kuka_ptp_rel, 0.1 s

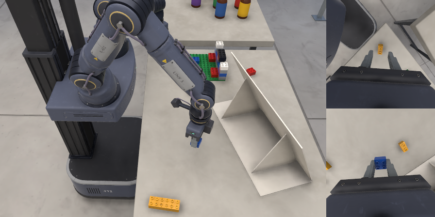R joints 3 31 -19 106 -15 38 17, 426 -337 65, 0 0 -100, 41 91 0, 30. L joints 2 20 1 144 -55 25 2, 265 212 57, 1 0 -100, 74 67 0, 42. Torso joints 455. Base. Camera 328 -894 851, -2 67 -75, 100 3 0

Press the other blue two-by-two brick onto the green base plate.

R: PTP_REL {A1 -2.54, A2 0.43, A3 0.26, A4 0.93, A5 -0.33, A6 -0.34, A7 2.11}
R: GRIP(0.0)
